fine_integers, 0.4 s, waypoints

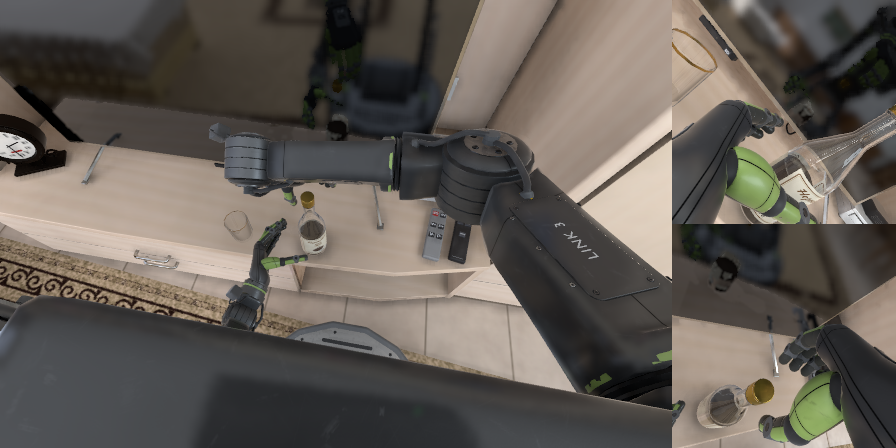R 435 137 288, 1 0 -100, 87 -50 1, 60, tips 15 9 124, 21 84 125, 4 84 125, -12 85 122, -27 85 110. L 396 181 102, 67 -75 0, -75 -67 0, 96, tips 15 12 123, 21 -106 124, 4 -106 125, -13 -107 122, -28 -104 102. Camera 84 13 811, 47 8 -88, 17 -98 0
43453,13683,28830,27131,15746,65,5988,1487,915,12419,2105,8411,12533,401,8396,12486,-1244,8485,12176,-2673,8463,11048,39642,18053,10194,17239,-7698,17217,9600,1503,1199,12309,2111,-10566,12423,400,-10620,12530,-1255,-10690,12154,-2815,-10437,10222

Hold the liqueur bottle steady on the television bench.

43458,13687,28831,27132,15746,64,5908,1550,910,12424,2098,8383,12529,403,8413,12489,-1248,8440,12179,-2785,8754,10971,44262,12991,8658,17239,-7707,17212,9600,1501,1196,12309,2112,-10564,12424,400,-10617,12530,-1257,-10691,12154,-2817,-10435,10223
